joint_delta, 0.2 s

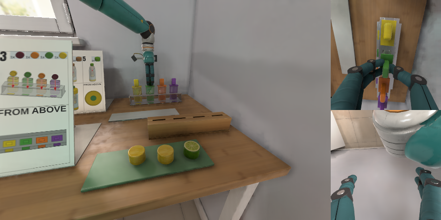R joints 160 -4 49 136 22 102 -7, 132 -310 430, 20 -9 -97, 44 90 1, 126, tips 0 -75 146, 12 74 147, -12 74 147. L joints 104 97 -103 69 -66 75 53, 469 600 114, -2 -3 -100, 44 90 -4, 6, tips 0 12 144, 12 -11 146, -12 -12 146. Torso joints 414. Base. Head 52 24. Camera 157 72 218, 57 72 -41, 78 -62 0

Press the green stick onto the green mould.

R502501500499499500500500i500500500m500500500 L506505504504496507502494t500483492i500514494m500514495 B500500500
